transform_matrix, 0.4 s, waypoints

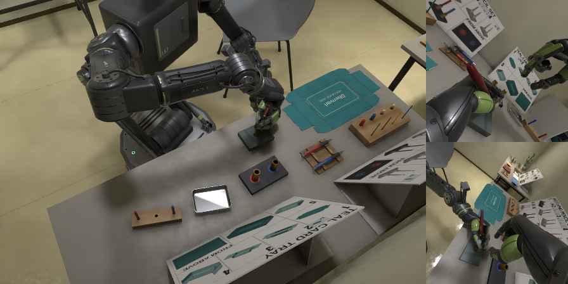R 486 -56 914, -1 0 -100, 49 87 0, 12, tips 15 27 124, 15 66 125, 6 44 74, -10 40 66, -22 39 60. L 486 -54 819, 0 -100 0, -100 0 0, 0, tips 17 -48 123, 25 -55 126, 6 -45 123, -10 -40 64, -21 -39 57. Base. Camera 706 -637 1640, -30 45 -84, 81 59 3
right matrix: -0.871 0.492 -0.006 0.486 0.492 0.871 0.001 -0.056 0.006 -0.001 -1.000 0.914; gripper: 0.012; thumb: 0.015 0.027 0.124; index: 0.015 0.066 0.125; middle: 0.006 0.044 0.074; ring: -0.010 0.040 0.066; little: -0.022 0.039 0.060
left matrix: -0.002 -1.000 0.000 0.486 0.003 0.000 -1.000 -0.054 1.000 -0.002 0.003 0.819; gripper: 0.000; thumb: 0.017 -0.048 0.123; index: 0.025 -0.055 0.126; middle: 0.006 -0.045 0.123; ring: -0.010 -0.040 0.064; little: -0.021 -0.039 0.057
base: 0.000 0.000 0.000

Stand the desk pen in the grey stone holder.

right matrix: -0.866 0.499 -0.005 0.486 0.499 0.866 -0.003 -0.060 0.003 -0.005 -1.000 0.915; gripper: 0.013; little: -0.021 0.039 0.060
left matrix: -0.002 -1.000 0.000 0.486 0.002 0.000 -1.000 -0.054 1.000 -0.002 0.002 0.819; thumb: 0.016 -0.056 0.119; index: 0.022 -0.046 0.123; middle: 0.006 -0.044 0.122; ring: -0.010 -0.040 0.059; little: -0.020 -0.039 0.054
